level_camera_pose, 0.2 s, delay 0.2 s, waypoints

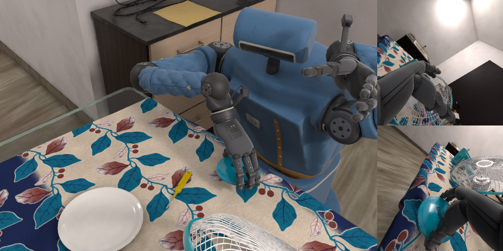R 129 684 681, 1 100 -2, 45 -2 -89, 96, tips 16 -15 121, 29 109 122, 6 110 123, -18 103 121. L 266 364 573, -79 -14 -60, -60 0 80, 96, tips 17 13 122, 29 -106 124, 6 -107 125, -18 -107 121. Camera 1501, 0 62 78, 100 0 0
R532671420501600498545498411096t500500500i500500500m500500500r500500500 L567591393421486440440500580096t500500500i500500500m500500500r500500500

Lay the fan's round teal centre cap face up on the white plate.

R527670418501600498545498411093t500509503i500494502m500497501r500501500 L566591393421486440440500580096
